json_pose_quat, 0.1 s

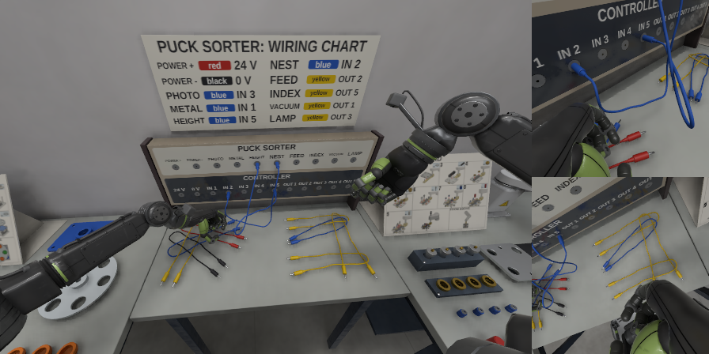R 351 -298 329, -4 87 -49, 37 -44 -82, 14, tips 17 27 106, 17 67 108, 7 43 74, -10 40 66, -21 40 59. L 532 0 71, -34 -41 -85, -80 60 4, 14, tips 18 -27 107, 17 -67 108, 6 -44 74, -10 -40 67, -22 -39 60. Base. Head -17 36. Camera 107 -28 604, 77 -24 -59, -29 -96 0
{"right": {"position": [0.351, -0.298, 0.329], "rotation": [0.500, -0.845, -0.173, -0.078], "gripper": 0.014, "thumb": [0.017, 0.027, 0.106], "index": [0.017, 0.067, 0.108], "middle": [0.007, 0.043, 0.074], "ring": [-0.010, 0.040, 0.066], "little": [-0.021, 0.040, 0.059]}, "left": {"position": [0.532, 0.000, 0.071], "rotation": [0.255, 0.434, -0.857, 0.109], "gripper": 0.014, "thumb": [0.018, -0.027, 0.107], "index": [0.017, -0.067, 0.108], "middle": [0.006, -0.044, 0.074], "ring": [-0.010, -0.040, 0.067], "little": [-0.022, -0.039, 0.060]}, "base": [0.000, 0.000, 0.000], "head": [-0.297, 0.627]}

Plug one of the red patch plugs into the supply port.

{"right": {"thumb": [0.017, 0.026, 0.106], "middle": [0.007, 0.044, 0.073], "ring": [-0.010, 0.040, 0.065]}, "left": {"position": [0.532, -0.008, 0.043], "rotation": [0.247, 0.427, -0.862, 0.121], "thumb": [0.018, -0.026, 0.106], "index": [0.017, -0.067, 0.107], "little": [-0.021, -0.039, 0.060]}, "base": [0.000, 0.000, 0.001]}
